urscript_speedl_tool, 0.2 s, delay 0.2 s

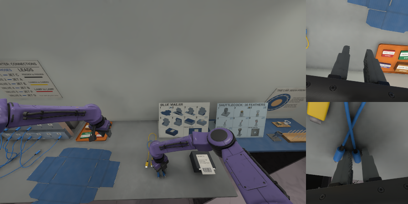R 66 768 238, 23 93 -30, 80 0 60, 21. L -281 535 366, 1 99 13, -100 0 9, 29. Base. Head 0 38. Camera 785, 0 62 79, 100 0 0

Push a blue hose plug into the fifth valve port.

speedl(in_tool([0.001, -0.001, -0.001, 0.00, 0.00, 0.00]), a=5) # right
rq_move(209) # right
speedl(in_tool([0.000, 0.000, 0.000, 0.00, 0.00, 0.00]), a=5) # left
rq_move(175) # left
set_base([0.000, 0.000, 0.00])
set_head([0.00, 0.00])
